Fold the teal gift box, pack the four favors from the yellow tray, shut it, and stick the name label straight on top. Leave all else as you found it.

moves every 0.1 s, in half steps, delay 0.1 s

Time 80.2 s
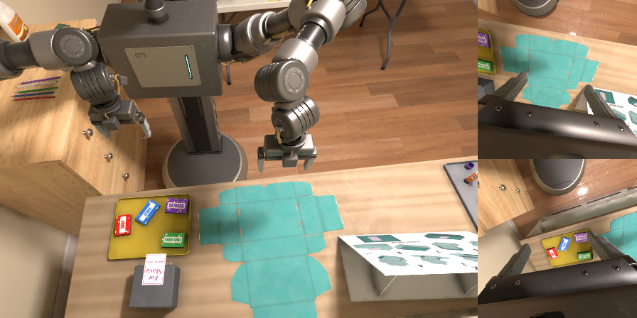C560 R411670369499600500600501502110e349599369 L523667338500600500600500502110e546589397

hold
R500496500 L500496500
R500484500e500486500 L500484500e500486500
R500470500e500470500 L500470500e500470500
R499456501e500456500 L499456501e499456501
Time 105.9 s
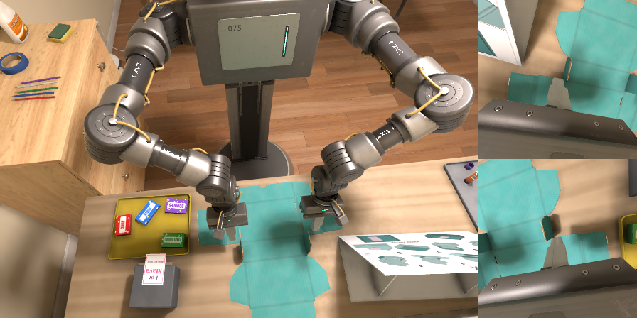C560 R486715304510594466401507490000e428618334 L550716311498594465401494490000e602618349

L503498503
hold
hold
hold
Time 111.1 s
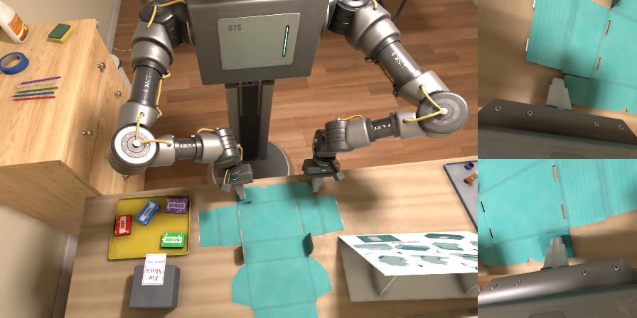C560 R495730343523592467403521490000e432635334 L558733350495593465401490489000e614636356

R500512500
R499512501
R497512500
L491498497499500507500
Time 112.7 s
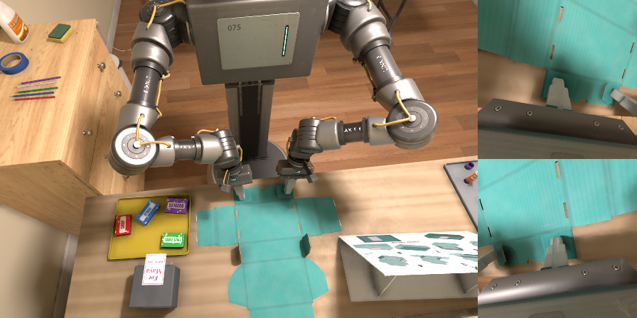C560 R494731343523592467403521490000e432637335 L533730347484592464403479490000e595636348

L501512499
R501500499501500501500 L508498500500500497500
R491478497501500507500 L520474500501500493500
R472454495500500511500 L534452502501500487500
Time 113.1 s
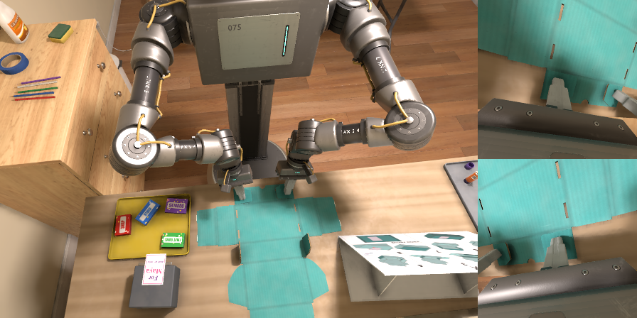C560 R494731343522592468402520490000e433637335 L534730347485592464402480489000e594637348

R450436493499500516500e507420490 L548438505503500483500
R441438495497500517500e503422494 L551440508501500482500
R446448495497500514500e497436497 L542452505501500484500
R463464495499500510500e499454499 L531468502501500490500
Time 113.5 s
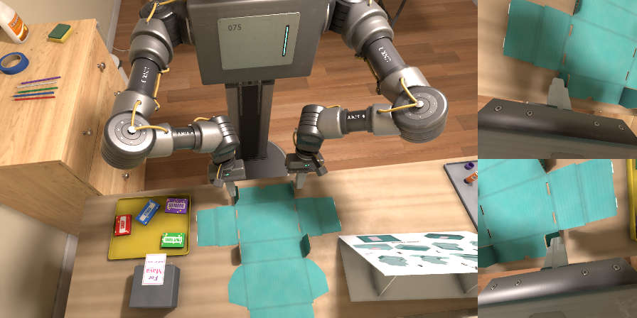C560 R485719342513593467401510490000e434624333 L543718348495593465401491490000e592624346

R480482495500500506500e499476499 L520484500
R493492499 L510492498
L503498500501500499500
R500500500
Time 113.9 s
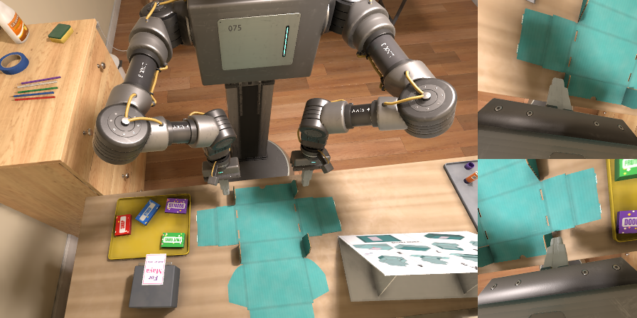C560 R481715341510594467401507490000e433617333 L547715348498594465401494490000e593618346

hold
hold
R489496486496500501519 L490496482506472508515
R476492471492500500540 L478492465513446518532
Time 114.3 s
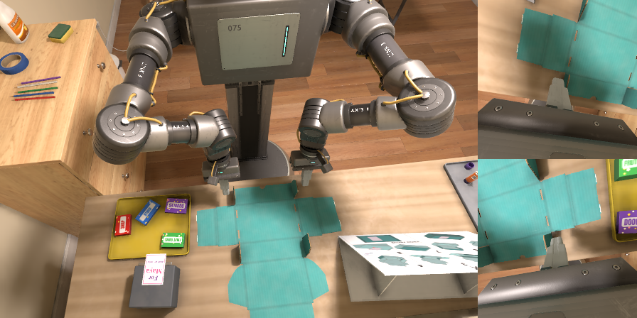C560 R481715341510594466401506489000e433617333 L546715348499594466401494488000e593618346

R467490459490502499540 L470492454517430522500
R464492457490502499540 L466496452519426524540
R466494455489502500537 L467502454521422524500e503508500
R466500455489502500534 L476506459523422522529e507514501
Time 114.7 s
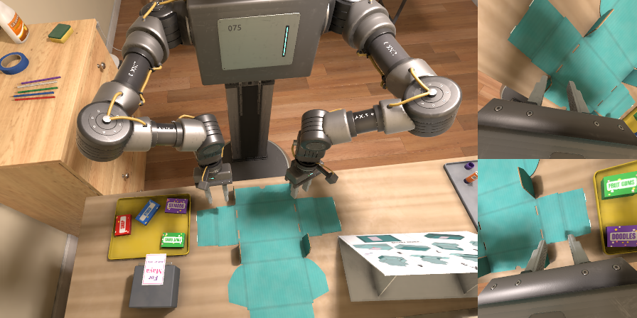C560 R474713333509591460401506490049e424617335 L540714338498597477421484440046e594617347

R464512445486500497500 L481510462524422524500e511522503
R461526437484500496509 L483514463523424522523
R461538437486502497500 L481518465523422522500
R470544451489502497500 L483526469524426521508
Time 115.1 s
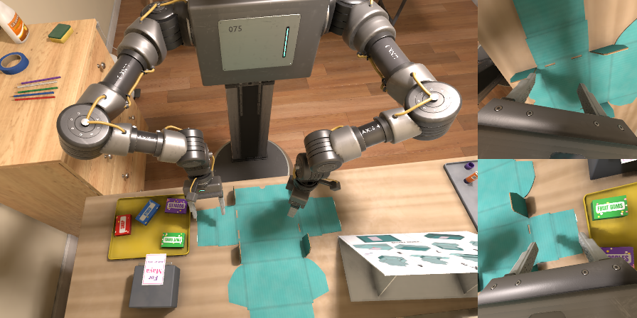C560 R466717321510587451401506490079e411621338 L536716330491599492468489406087e596621347

R484544473493500499500 L490542473519444515500
R497540492e492532509 L494554477509462508500
R503528500499500501500 L494558486504478504500
R503514500 L496554493501486501500
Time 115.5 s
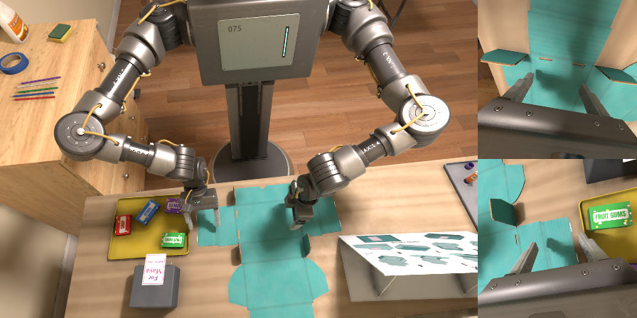C560 R463726316510585448401506490079e404630341 L533725325483599498506499400090e597631348

L497538497
L499520499
L500510500
L501510501
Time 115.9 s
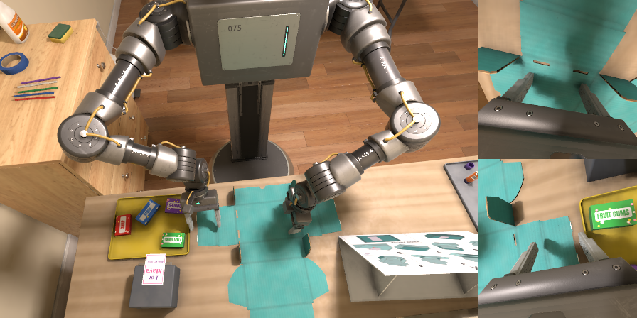C560 R463727316510584447401505491079e405631341 L533732324483599498510500400090e595637348

L500514500
L501520501
hold
L501520501
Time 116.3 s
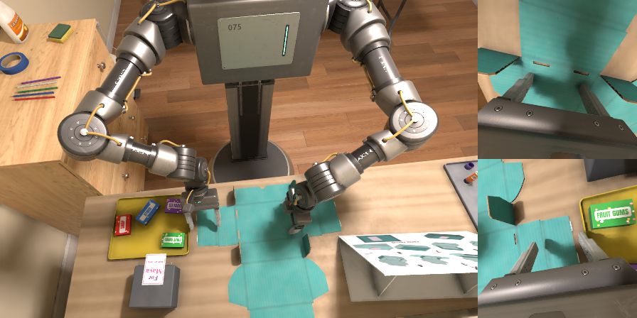C560 R463726316510584447401505490079e405631341 L533733324483599498510500400090e595638348

hold
hold
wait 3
R500502494
hold
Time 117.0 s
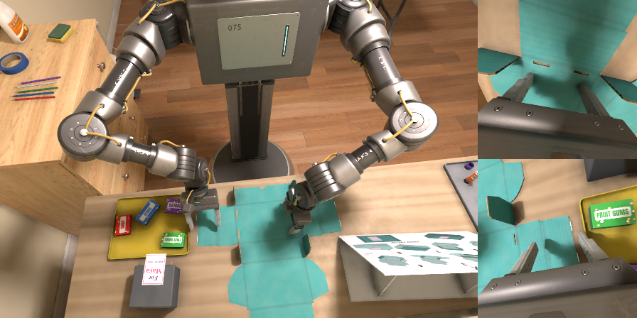C560 R463727316510584447401505490079e405631341 L533733324483599498510500400090e595638348

hold
hold
R501516496
R503530494501498499500
R504530496
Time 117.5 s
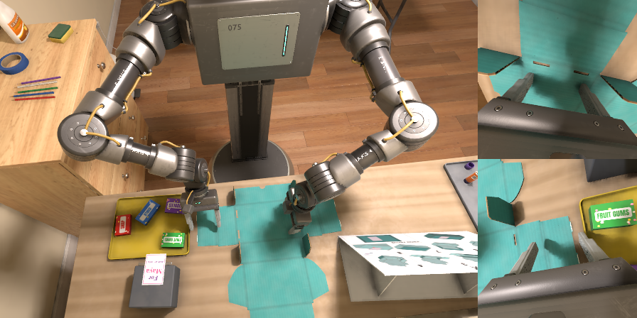C560 R463728316510584447401505491079e405632341 L533733324483599498510500400090e595638348

R504518499
R507510499
R508508497
R513506498
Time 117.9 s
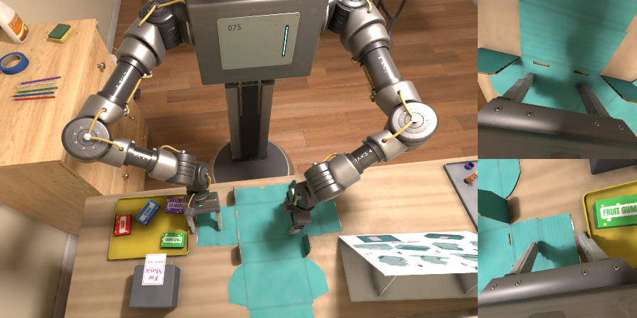C560 R464732316511585448401506490079e405636341 L533733324483599498510500400090e595638348

R518504498
R517496500503500491500
R511486497504500482500
R510474498505498474500
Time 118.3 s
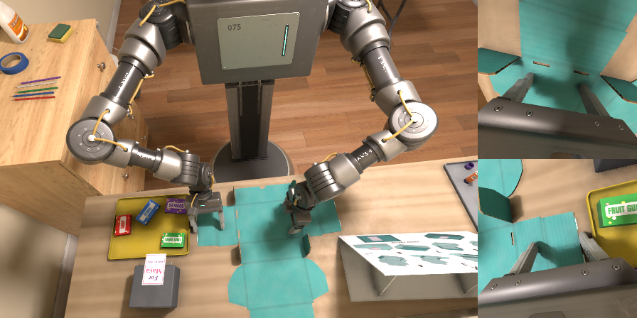C560 R466732316511585448401507490081e406636341 L533733324483599498510500400090e595638348

R511468500505498472500
R516466501505498469500
R521464504505500466500
R527466507504498467500
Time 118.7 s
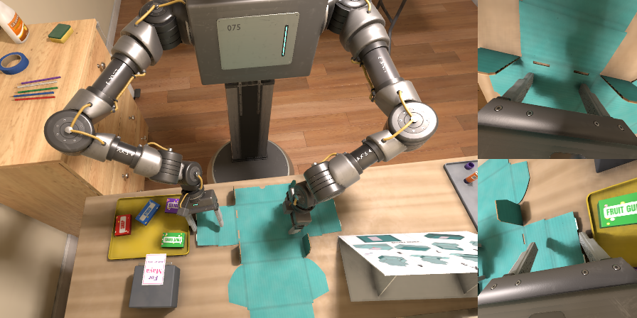C560 R466726316525583450403524491082e393634347 L533733324484599498510500400090e595638348

R531472508503498472507e462502524
R530484507503498480500
hold
hold
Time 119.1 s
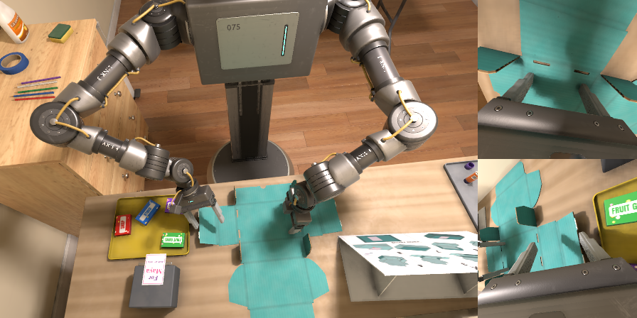C560 R468720317537578450408538491082e386634352 L533733324484599498509500400090e595638348

hold
hold
hold
R524502507505498477500
R528496508507498465500
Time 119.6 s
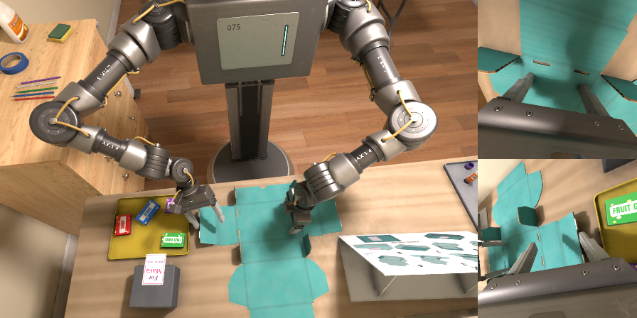C560 R468720317538578450408539491083e386633352 L533733324484599498509500400090e595638348

R524498507507498467500 L497522500
hold
hold
hold
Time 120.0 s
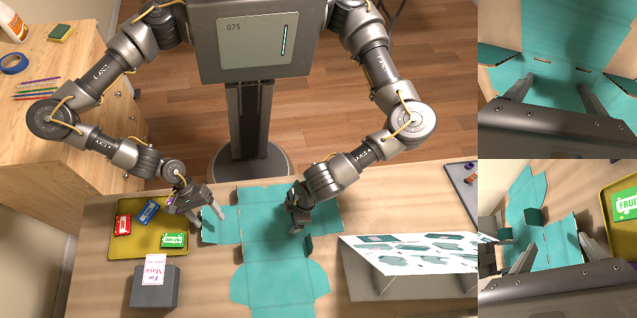C560 R469718317548573451414551492082e380637357 L533733325485599498509500400090e595638348

R527508507504498507500
R531510508503498523500
R534510508503498531500
R531512508503498531500 L496520499
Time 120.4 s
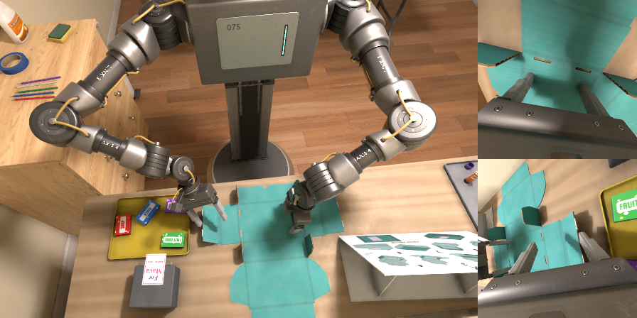C560 R471718318537579451408538492082e385634352 L533733325485599498509500400090e595638348

R531510508502498533500e620464435
R531510508502498533514e635462439
R543506508503500531505
R554504508502502530515
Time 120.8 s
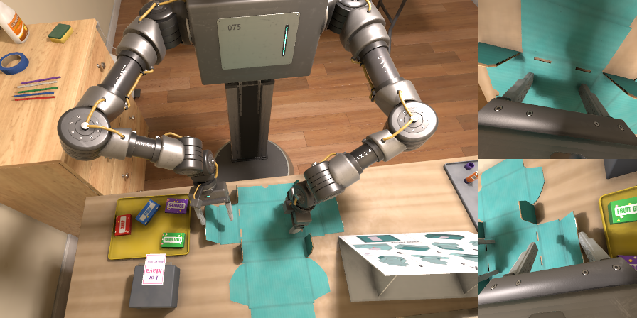C560 R475718319516585450401513490089e410625338 L533733325484599498509500400090e594638348

R564502506500502520500
R568508508501500504504
R558512506504500484500
R545516505505500469500
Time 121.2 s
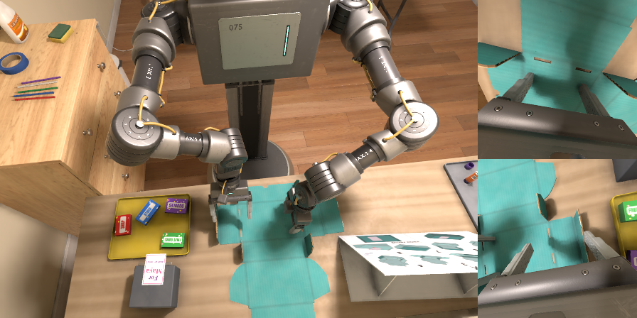C560 R487717320505586449400500490100e438621333 L533733325484599498509500400090e594638348

R533520504508500460500 L496520499
R517522503509500462500
R486518500512500479500
R466506498517498497500e445488508
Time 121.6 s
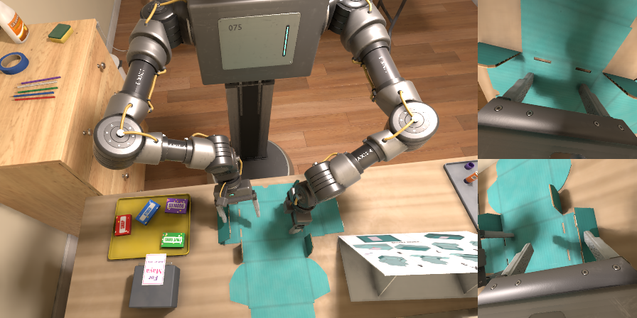C560 R493720321524585453403522491099e427628334 L533733325484599498509500400090e595638348

R458514500520496508500
R459526499521496510500
R467536499518496507500
R477534497513498504500
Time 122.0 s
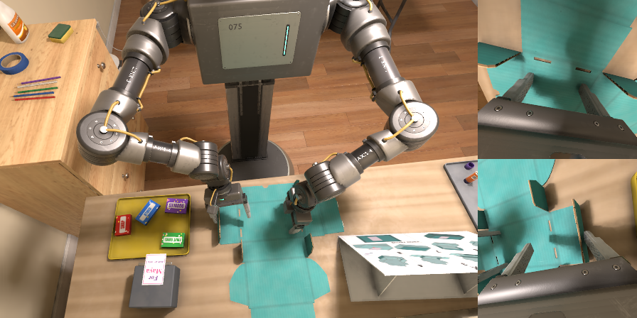C560 R485723321521591465402519491099e419626336 L533733325484599498509500400090e594638348

R487526499
R496514499503500500500
R499506496
hold
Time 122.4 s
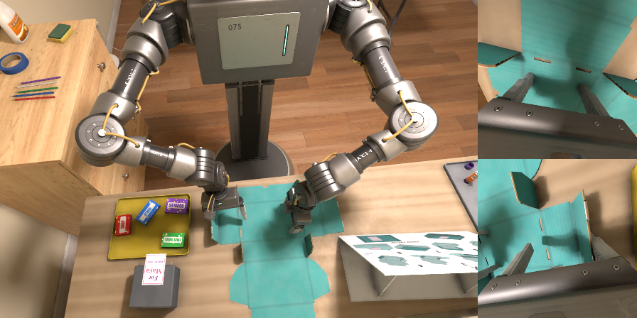C560 R483727322520593469402518491099e417629336 L533733325484599498509500400090e594638348

hold
hold
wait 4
R504512499500500506500
R507520501500502511500
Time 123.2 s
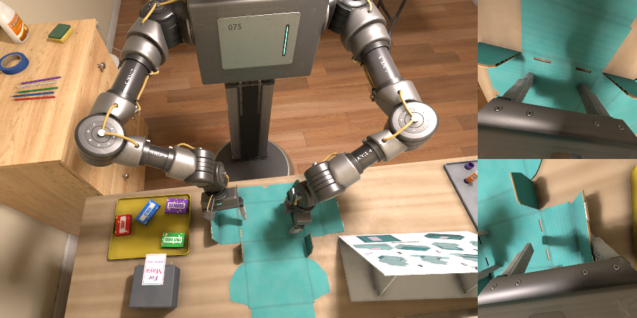C560 R482727322520593469402518491099e416629337 L533733325484599498509500400090e594638348

R509524503500502511500
R510522501499502510500
R513516498
R518506498500500503500
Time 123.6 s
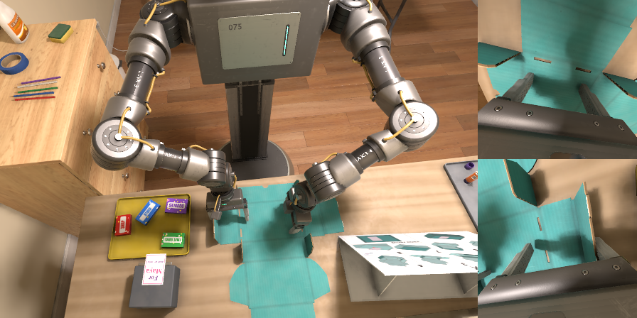C560 R484731322512594468401510492100e424631335 L533733325484599498509500400090e594638348

R516492498
R517478500501500496500
R520466500501500487500 L496520499
R524462501503498477500
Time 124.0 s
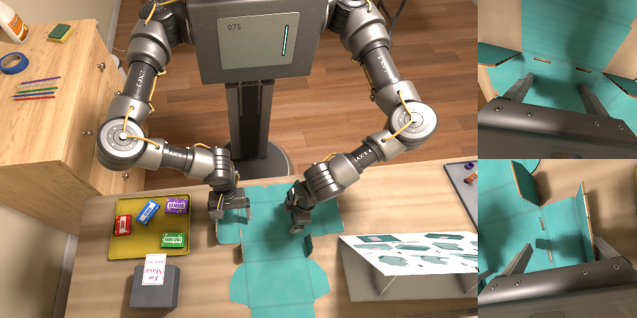C560 R485729322511594468401509493102e428630334 L533733325484599498509500400090e594638348

R527462501505498466507
R527464501505500458500e403504522
R527470501505500452500
R527476501504500450500
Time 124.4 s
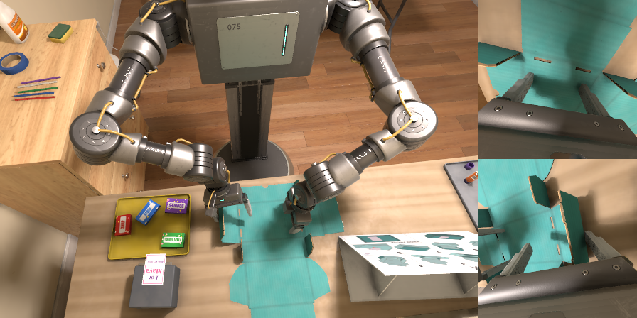C560 R487721323529590469404528493103e415627337 L533733325485599498509500400090e594638348

R528478500502500449500
R531476500501502448500
R523468497494506458514
R524464498488510463500
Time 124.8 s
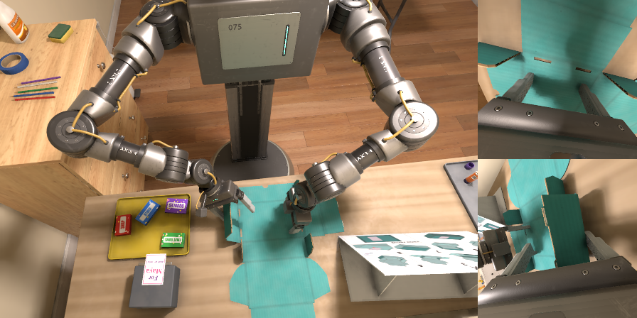C560 R492716323556577469418557494107e397635345 L533733325484599498509500400090e594638348

R530470501486514472490
R535480501487514482500 L496520499
R527492501493508490500
R513498498
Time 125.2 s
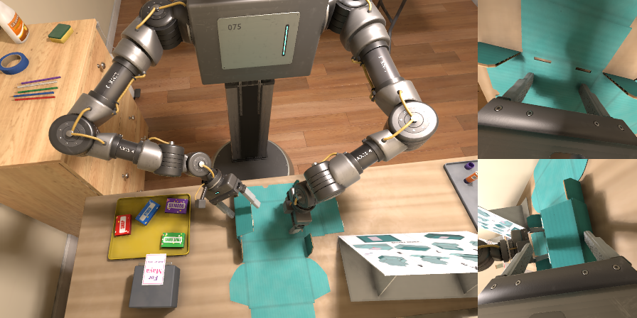C560 R498710324564563457428569494100e391644350 L533733325484599498509500400090e595638348

hold
L496520499
hold
hold
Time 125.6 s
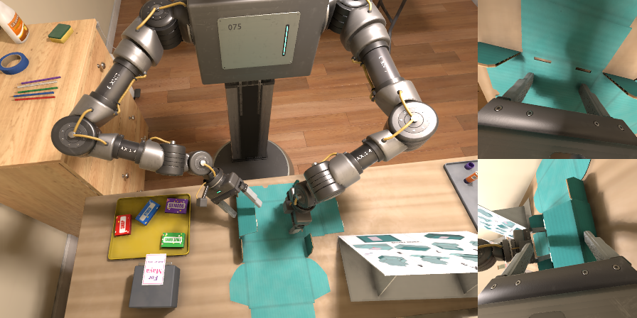C560 R498710324565562456429570495100e392645351 L533733325484599498509500400090e594638348

R501502496 L497520500
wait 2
R477500495501500504500e487480502
R455492492502498510500
R448476491503496523500
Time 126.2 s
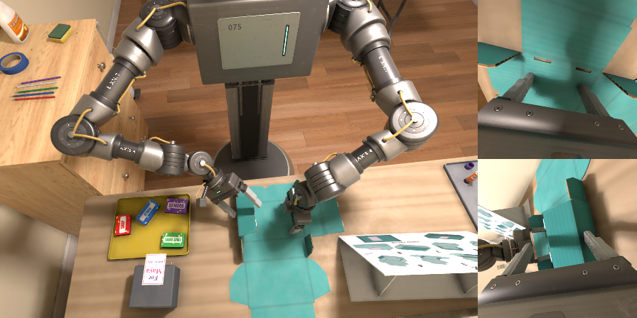C560 R497710324564563456428569495100e391644351 L533733325484599498509500400090e595638348

R455462495505494535500 L497518500
R477446497506494545500 L501500501500500500500
R499440499508494552500 L507478504500502497503
R525456503508496558500e679354434 L513450510499502493503e506454494
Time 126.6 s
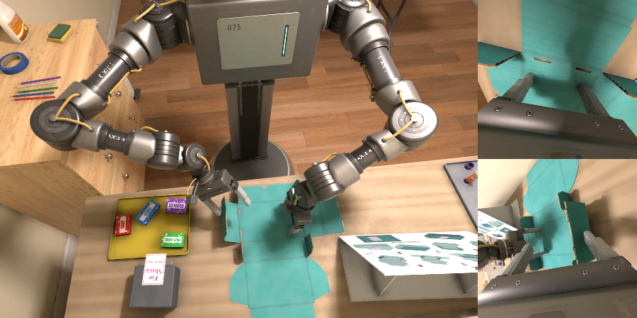C560 R488702323551577460415553493100e394625346 L533732325484599499509500400090e595638348

R550476509506498559500e719382448 L516426518500502489496
R574498513502498552500e726428469 L520410534501502487500
R586514515500500542500e712464492 L522408549501500484490
R581532512502500533500e675500504 L526442573501500484500e503434503
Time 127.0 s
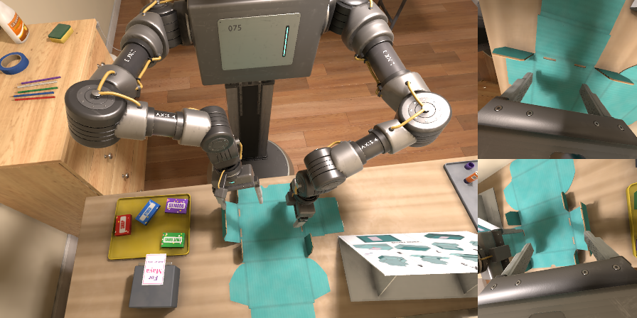C560 R497696324520592465402518492100e432602335 L536719328491600499507499400088e596627347

R564544509502500524500 L529482593503500486500e501458501
R537558508500500514500 L522510583
R514568506 L511518558
R501572501499500501500 L503516531501500499500
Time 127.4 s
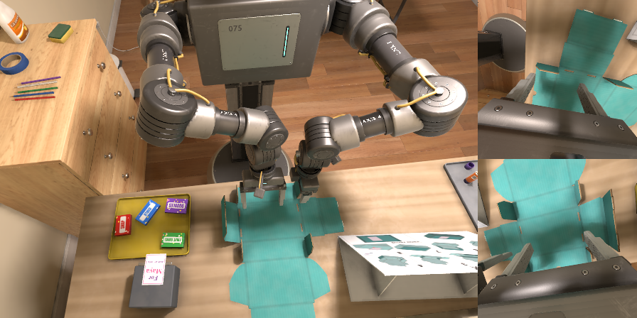C560 R510705326503594466400500493100e460606336 L542712344500600499508499400083e597618347

R499572499
R499570499499500501500
R499570499500500503500
R499564501e513546504
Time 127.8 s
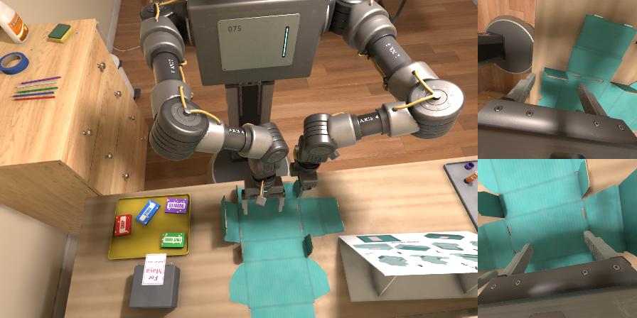C560 R510720326501594466400499493100e464618336 L542714348500600499508499400083e597620347

R500554503
R500534503499500501500
R499518501
R500510500
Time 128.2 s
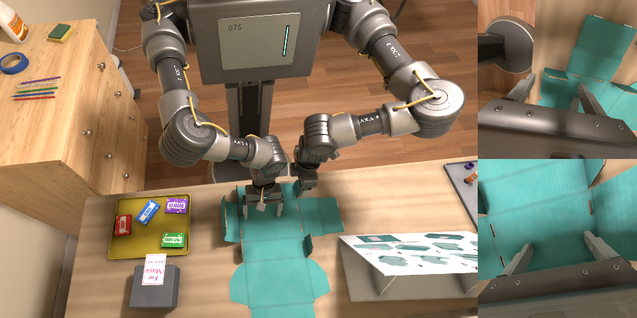C560 R510731326500594466400497493100e466626336 L542714348500600499508499400083e597620347

R500510500
R500514500
R500520500
hold
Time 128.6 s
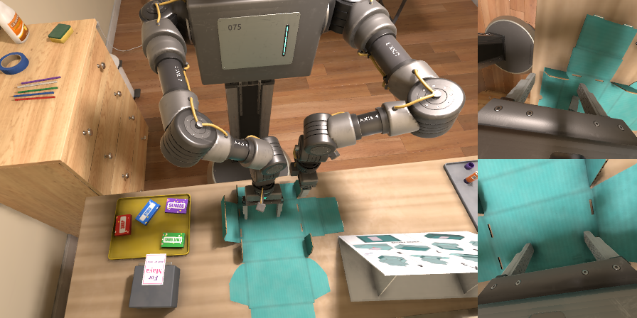C560 R510732326500594465400498493099e466627336 L542714349500600499508499400083e597620347

L501502499
hold
hold
hold
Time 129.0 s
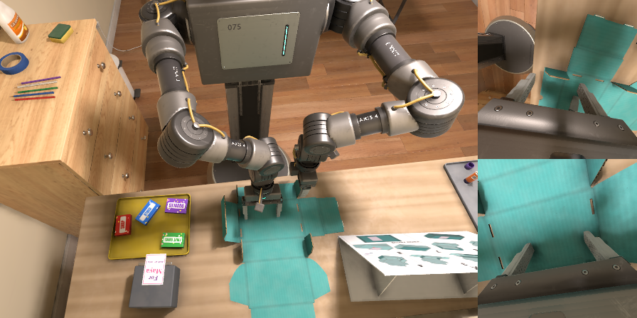C560 R510732326502594465400500493099e465628336 L542714349500600499508499400083e597620347

hold
hold
L503502494
hold
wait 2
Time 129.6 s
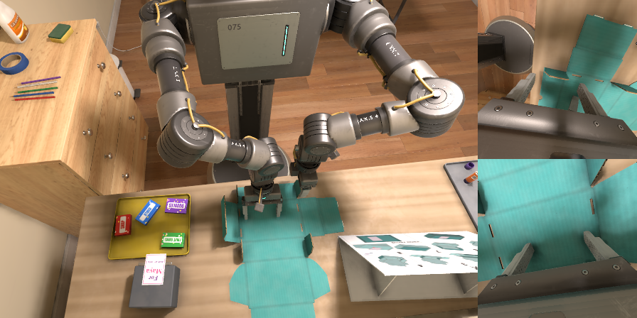C560 R510732326503594465400500493099e464628336 L542714348500600499508499400083e597620347

L501522496
L500542494
R500518500 L503554494
L504548493
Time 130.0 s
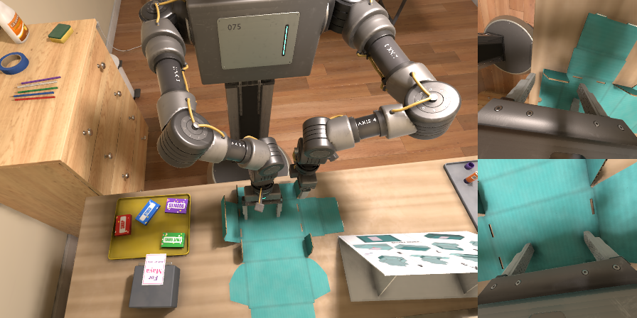C560 R510732326503594465400500493099e464628336 L542718348500600500508500400083e597623347

L506532486
L503514477
L503500472
L501492473
